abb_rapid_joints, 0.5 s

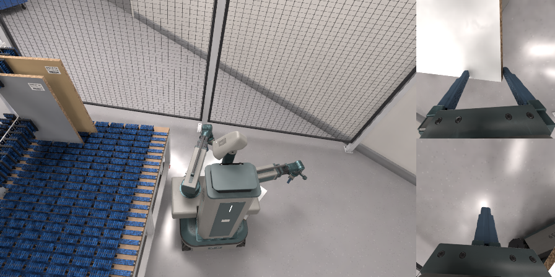R joints 79 15 35 0 -88 -124, 140 -620 257, 1 -3 -100, -70 71 -3, 0. L joints -19 36 36 19 -104 -25, 419 -32 277, -33 -22 -92, 65 66 -39, 80. Torso joints 7. Camera -801 306 2076, 60 -14 -79, -10 -99 10
T_ROB_R: MoveAbsJ [78.7,15.3,35.5,0.1,-88.2,-123.6], vmax, fine, tool0;
T_ROB_R: g_MoveTo 0.0;
T_ROB_L: MoveAbsJ [-18.5,36.2,36.0,18.8,-104.3,-24.6], vmax, fine, tool0;
T_ROB_L: g_MoveTo 80.0;
Set_torso [6.9];

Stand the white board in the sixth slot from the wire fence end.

T_ROB_L: MoveAbsJ [-17.2,35.9,35.7,19.9,-104.5,-25.5], vmax, fine, tool0;
T_ROB_L: g_MoveTo 79.5;
